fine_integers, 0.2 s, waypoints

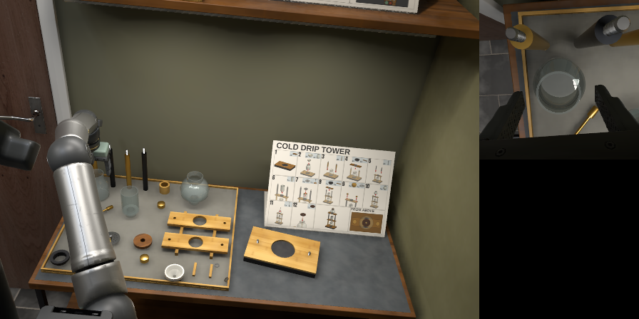R 696 235 905, 18 1 -98, 3 -100 0, 78. Base. Camera -552 -232 1910, 81 -1 -59, 4 -100 8
69566,23510,90487,-31229,-390,-2894,7812,0,0,0

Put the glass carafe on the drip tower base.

69638,23489,88670,-31268,13,-3167,7812,-4,-39,-1
